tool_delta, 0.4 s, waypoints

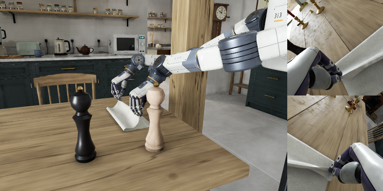R -131 293 1010, -4 100 -1, -93 -4 -36, 0, tips 13 51 122, 21 48 125, 1 52 127, -13 47 122, -27 49 110. L -21 294 784, -1 100 1, 95 1 32, 0, tips 13 -42 124, 22 -49 125, 5 -51 125, -13 -47 122, -28 -49 109. Base. Camera 365, 0 27 96, 100 0 0

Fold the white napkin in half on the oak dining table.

R499493503t506523487i498485492m503489494r500500500 L501507503500500500501t506469484i496518491m500509495r500499500l500499500 B500500500
